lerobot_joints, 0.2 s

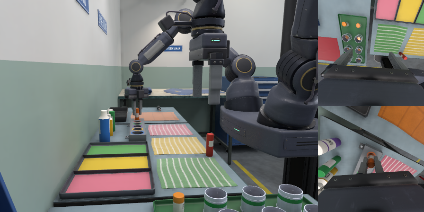R joints 6 44 -11 86 -16 48 56, 523 -320 69, 0 0 -100, -87 -50 0, 19. L joints -6 8 -19 106 -19 63 -5, 387 339 233, 0 0 -100, 0 -100 0, 110. Torso joints 530. Base. Camera 539 829 291, -11 -98 -16, -99 11 0
{"right_j1.pos": 5.7, "right_j2.pos": 43.5, "right_j3.pos": -11.4, "right_j4.pos": 85.6, "right_j5.pos": -15.6, "right_j6.pos": 47.8, "right_j7.pos": 56.5, "right_grip.pos": 17, "left_j1.pos": -5.6, "left_j2.pos": 8.1, "left_j3.pos": -19.4, "left_j4.pos": 105.5, "left_j5.pos": -18.9, "left_j6.pos": 63.3, "left_j7.pos": -5.5, "left_grip.pos": 100, "t1.pos": 530.3, "forward.pos": 0.0, "left.pos": 0.0, "turn_left.pos": 0.0}

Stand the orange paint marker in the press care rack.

{"right_j1.pos": 5.8, "right_j2.pos": 44.1, "right_j3.pos": -11.4, "right_j4.pos": 85.8, "right_j5.pos": -15.6, "right_j6.pos": 47.0, "right_j7.pos": 56.5, "right_grip.pos": 14, "left_j1.pos": -5.6, "left_j2.pos": 8.0, "left_j3.pos": -19.4, "left_j4.pos": 105.5, "left_j5.pos": -18.9, "left_j6.pos": 63.3, "left_j7.pos": -5.5, "left_grip.pos": 100, "t1.pos": 530.4, "forward.pos": 0.1, "left.pos": 0.1, "turn_left.pos": 0.0}
